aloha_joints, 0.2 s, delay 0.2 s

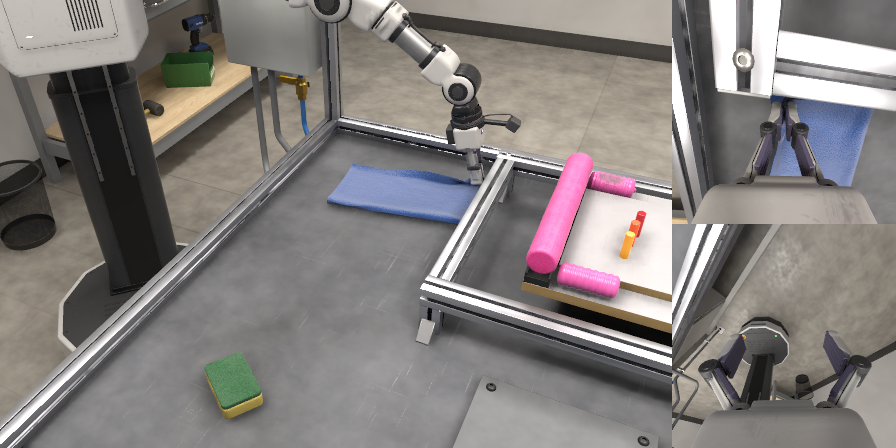R joints 119 0 68 0 -50 0, 680 -247 214, 0 0 -100, 0 -100 0, 96. L joints 89 50 36 1 -40 0, 518 787 45, 15 18 -97, 78 -63 0, 4. Torso joints 730. Camera 1559 158 824, -77 22 -60, 30 95 -4
[1.551, 0.876, 0.621, 0.025, -0.694, -0.004, 0.04, 2.071, 0.002, 1.189, -0.001, -0.879, -0.001, 1.00, 0.730]

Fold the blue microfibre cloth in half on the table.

[1.502, 0.874, 0.617, 0.078, -0.625, -0.034, 0.26, 2.071, 0.002, 1.190, -0.001, -0.879, -0.001, 1.00, 0.730]
